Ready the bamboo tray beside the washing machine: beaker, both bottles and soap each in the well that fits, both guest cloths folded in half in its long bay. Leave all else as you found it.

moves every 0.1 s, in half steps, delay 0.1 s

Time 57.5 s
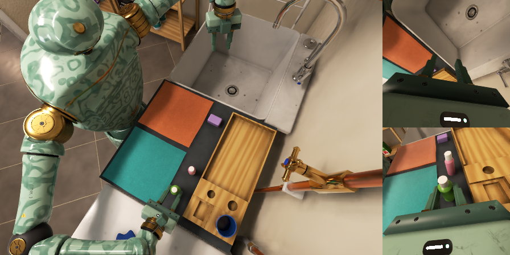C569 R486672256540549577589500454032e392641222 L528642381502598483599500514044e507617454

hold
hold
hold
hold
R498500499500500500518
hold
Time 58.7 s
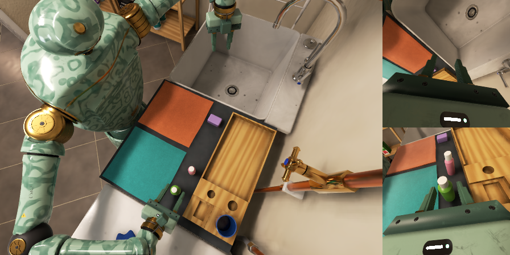C569 R486672256540550577589500454050e392640222 L528642381502598483599500514044e507617454

R477464467481486494500e497500501
R483464486465472490500
R490468501451462485500
R493470508445458484495
R495468509443456483500
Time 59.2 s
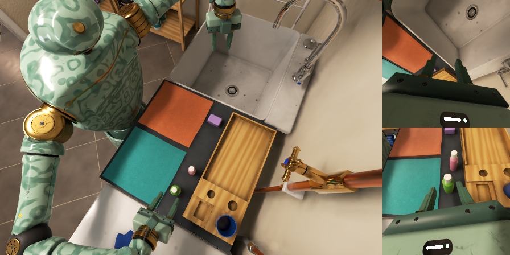C569 R482663250530567568595481477050e394638221 L528642381502598483599500514044e507617454

R494466511443456483500
R497466510443456483500
R498466508443458483500
R500466509443458483500
R500464509443458483500
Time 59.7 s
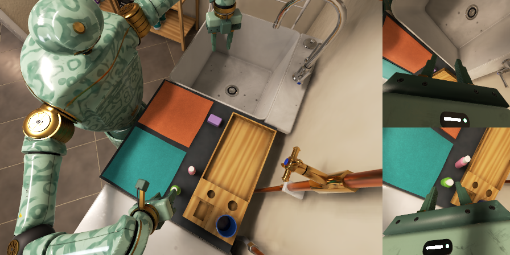C569 R481654253523591534589466530045e402630222 L528642381502598483599500514044e507617454

R500462509443456483500
R501460507446456482500
R502462508446458482500
R503466506445460484500
R505478507447460485500
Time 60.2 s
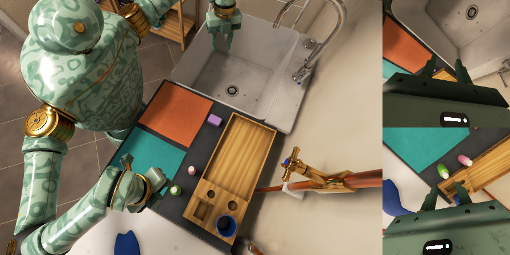C569 R481645255532595499566479572045e406625223 L528642381502598483599500514044e507617454

R503494506453464486500
R501524507473480492500
R499552506
R498562504500500500500
R497554501
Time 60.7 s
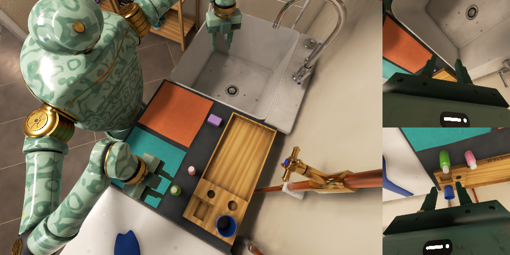C569 R482650257545587477545500589045e407630223 L528642381502598483599500514044e507617454

R497530501
hold
hold
R500500500
hold
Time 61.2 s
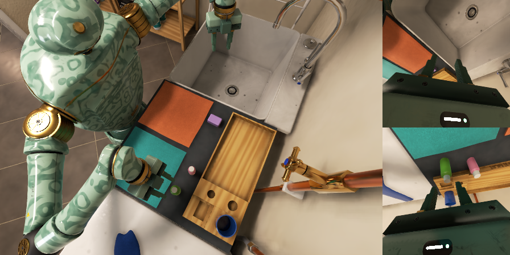C569 R482656257545587478545500589045e406633222 L528642381502598483599500514044e507617454

R500502500500500500492
R507514499
R513528498e508528502
R516534495
R515532494
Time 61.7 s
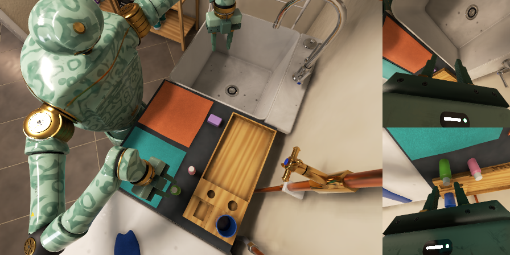C569 R484660256544587478545500589037e407635223 L528642381502598483599500514044e507617454

R512526495
R512522495
R506512497
R501504498
hold
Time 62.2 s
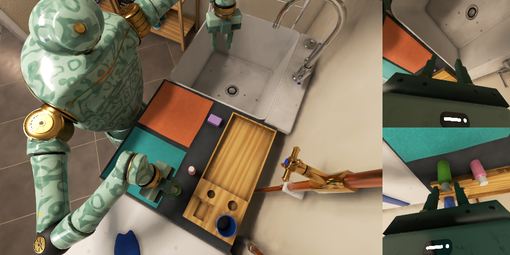C569 R487666255544587478545500589037e408641223 L528642381502598483599500514044e507617454

R499498502500498500475
hold
hold
hold
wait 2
R501474498
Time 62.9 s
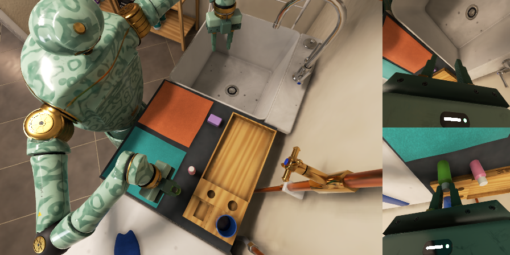C569 R487666255545587478544500590018e408641223 L528642381502598483599500514044e507617454

R508452498
R537452490500502500500
R570466481
R589482478
R595490476
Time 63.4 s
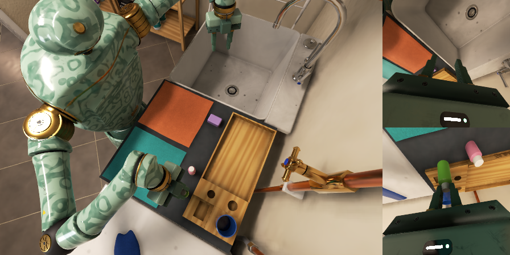C569 R497657252544587478545500589018e416636225 L528642381502598483599500514044e507617454

R596492474e571514532
R597492473497502496500e572516539
R597494473e570508543
R593492475
R585494478
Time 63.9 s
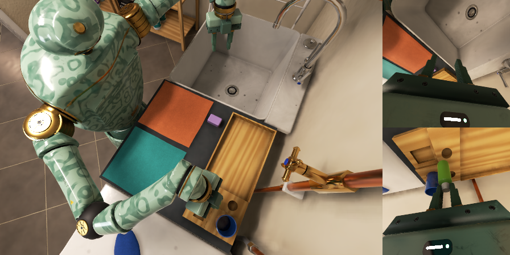C569 R524655245544587478546500589018e435638235 L528642381502598483599500514044e507617454

R574500481
R549512485
R523520492
R506516497
hold
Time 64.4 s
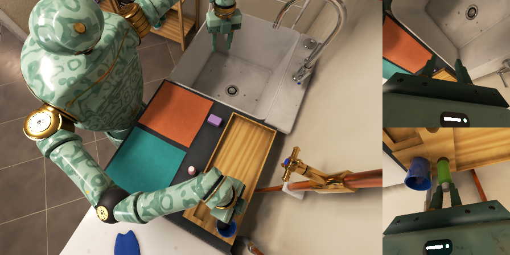C569 R538658242544587477546500589018e446638244 L528642381502598483599500514044e507617454

R499500502
hold
hold
R499502502
R498506504
R499510502
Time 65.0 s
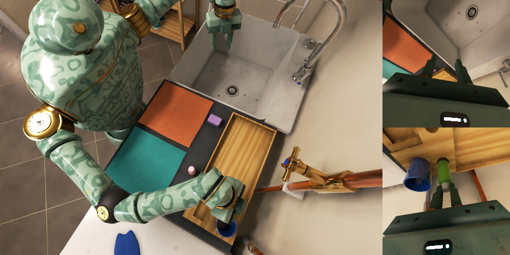C569 R538658242545586477546500589018e446638244 L528642381502598483599500514044e507617454

R500510500
R499508502
R497508501
R497508501
R498508499
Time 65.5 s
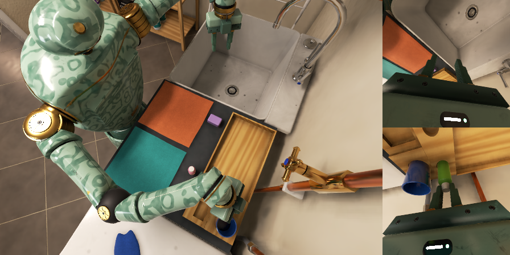C569 R538662242545586477546500589018e446640243 L528642381502598483599500514044e507617454

R500508500
R499510502
R497510501
R497508501
hold
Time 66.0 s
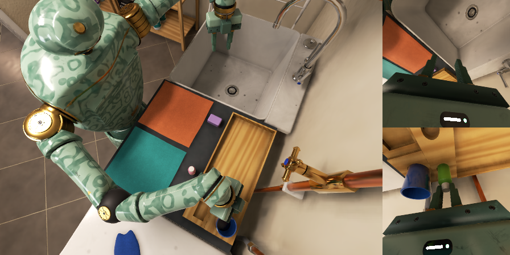C569 R538664242545586477546500589018e445642243 L528642381502598483599500514044e507617454

hold
hold
R500498500500500500500
hold
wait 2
R497500501500500500510
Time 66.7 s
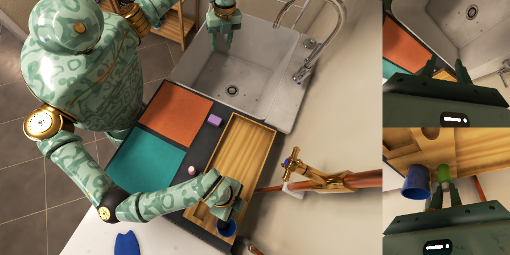C569 R538664242545586477546500589018e445642243 L528642381502598483599500514044e507617454

R497500501500500500509
hold
R500498500
hold
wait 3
R486476509
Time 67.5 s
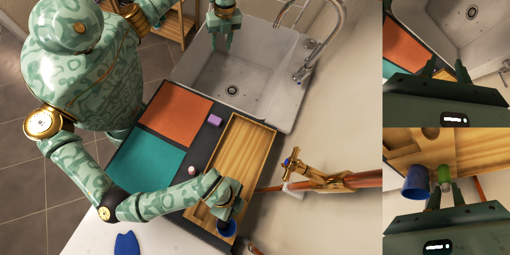C569 R538664242545586477546500589027e445642243 L528642381502598483599500514044e507617454

R470456518
R450456534
R433470552501496503500
R423484563501494503500
R417492569501492503518
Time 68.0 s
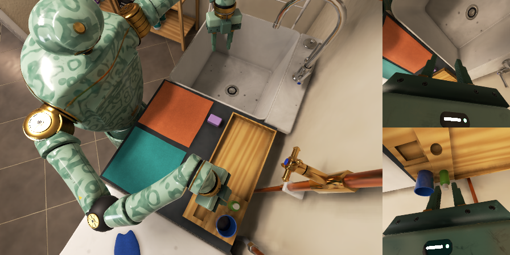C569 R526656251545586478544500590027e440639239 L528642381502598483599500514044e507617454

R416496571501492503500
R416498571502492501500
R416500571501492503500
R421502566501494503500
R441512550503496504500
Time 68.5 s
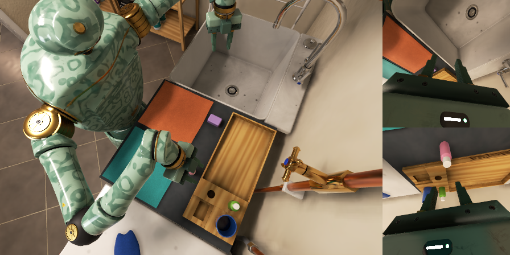C569 R503655269547586480538500593045e431635232 L528642381502598483599500514044e507617454

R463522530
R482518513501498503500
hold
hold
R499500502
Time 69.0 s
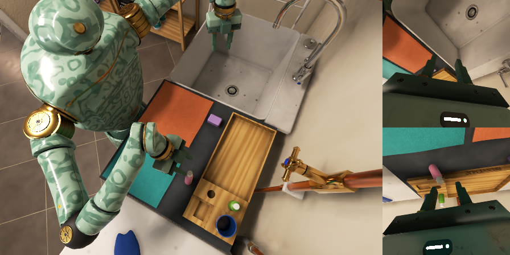C569 R497659275546587482536500593045e428634230 L528642381502598483599500514044e507617454

hold
hold
R499506497495486513494e509504505
R498512495488470530500
R498516492484460539500
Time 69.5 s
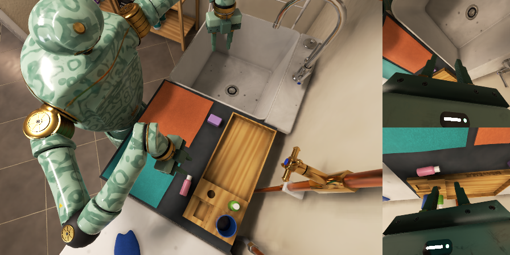C569 R496660274541589483529505596039e429634231 L528642381502598483599500514044e507617454

R496516491482456542500
R496516491482454547500
R497516489482452547500
R497516489482452547500e534460525
R498514487480454546500e534444530
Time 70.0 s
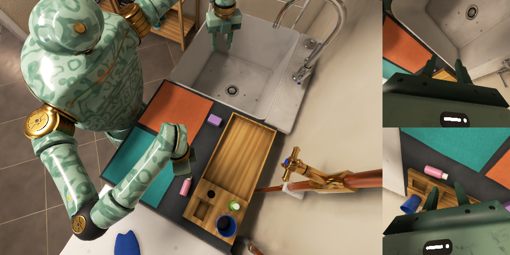C569 R496665272511597477480525595039e437629235 L528642381502598483599500514044e507617454

R498512487480454546500e532442533
R498510487482454547500e534448539
R499510486482454547500e535452544
R500510484480452546500e537456549
R501510485481452544500e534462550
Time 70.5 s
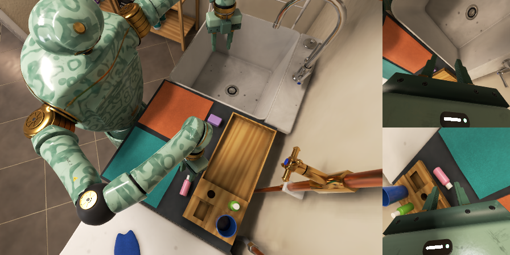C569 R496669268484589457432521570039e446615245 L528642381502598483599500514044e507617454

R501508485482454545500e533468552
R503506486483460541500e531480548
R503506490487466532500e522492535
R500502496492480519500
hold
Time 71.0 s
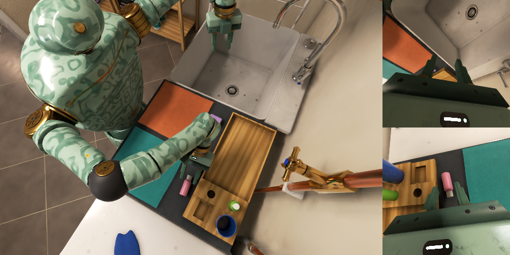C569 R497671264474572436407500537039e455609259 L528642381502598483599500514044e507617454

hold
hold
R497518494
R491536488
R490542485
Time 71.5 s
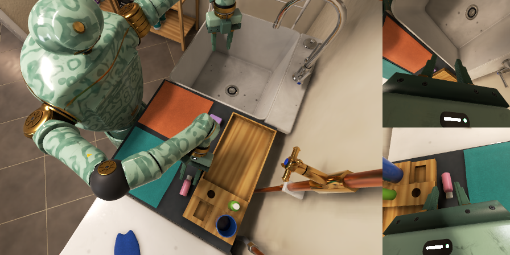C569 R496675263474572436407500537039e455611257 L528642381502598483599500514044e507617454

R493534487
R494530490
R493526492499498497500
R496516495
R499504497500500500500
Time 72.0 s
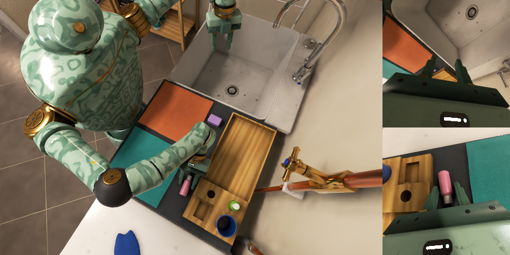C569 R495683260476572435407501536039e454616255 L528642381502598483599500514044e507617454

hold
R499498502500500500480
hold
hold
hold
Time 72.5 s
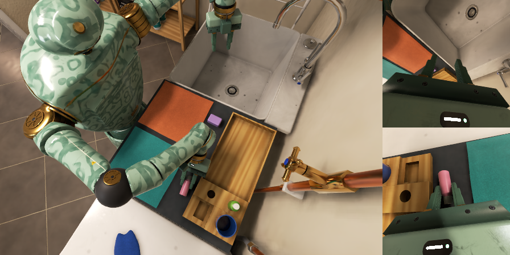C569 R495683260475572435407501536025e454617255 L528642381502598483599500514044e507617454

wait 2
R500476500504506493500
R499452502508510486500
R501438503510512482500
R501440503512514482500
R509450500516520475500e467476473
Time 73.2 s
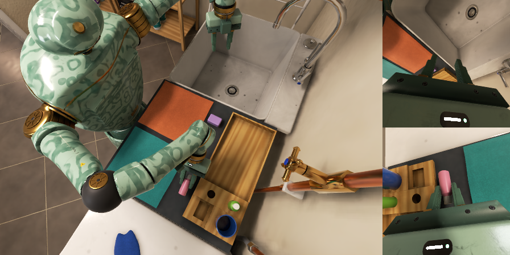C569 R495673261479578441410508543025e451610252 L528642381502598483599500514044e507617454

R516466495519526465500e466494466
R520482493523530458500e458510455
R524492493527534451500
R530498491529538447500
R533498490529538445500
